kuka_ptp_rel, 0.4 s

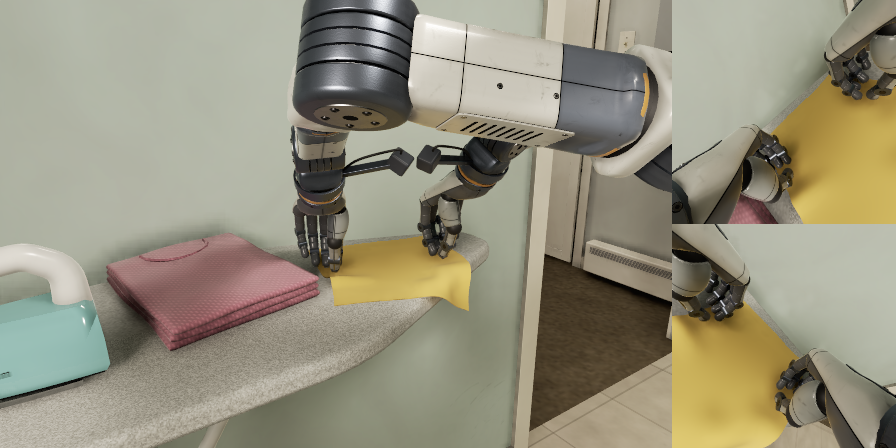R joints 84 -5 -92 93 -132 97 -78, 413 125 893, 0 0 -100, 100 -9 0, 8, tips 16 42 121, 21 60 124, 4 70 124, -12 65 122, -27 67 109. L joints -48 112 29 103 103 -30 -4, 467 285 894, 1 0 -100, -88 47 -1, 7, tips 16 -42 121, 21 -62 123, 4 -65 124, -12 -64 122, -28 -66 109. Torso joints 524. Camera -158 628 1196, 83 -46 -32, -50 -86 -5

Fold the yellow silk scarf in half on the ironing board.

R: PTP_REL {A1 -0.08, A2 -0.05, A3 -0.09, A4 -0.22, A5 -0.05, A6 -0.16, A7 -0.08}
R: GRIP(13.0)
R: SET_thumb({thumb_x 0.2, thumb_y 8.3, thumb_z 0.8})
R: SET_index({index_x 0.0, index_y -7.0, index_z 0.0})
R: SET_middle({middle_x 0.0, middle_y -5.5, middle_z -0.4})
R: SET_ring({ring_x 0.0, ring_y -8.0, ring_z 0.1})
R: SET_little({little_x -0.2, little_y -8.1, little_z 0.0})
L: PTP_REL {A1 -0.34, A2 0.11, A3 0.04, A4 -0.16, A5 0.10, A6 0.24, A7 -0.13}
L: GRIP(11.6)
L: SET_thumb({thumb_x 0.2, thumb_y -8.8, thumb_z 0.1})
L: SET_index({index_x 0.0, index_y 5.6, index_z -0.1})
L: SET_middle({middle_x 0.0, middle_y 6.9, middle_z -0.5})
L: SET_ring({ring_x 0.0, ring_y 6.7, ring_z 0.0})
L: SET_little({little_x -0.2, little_y 7.7, little_z 0.0})
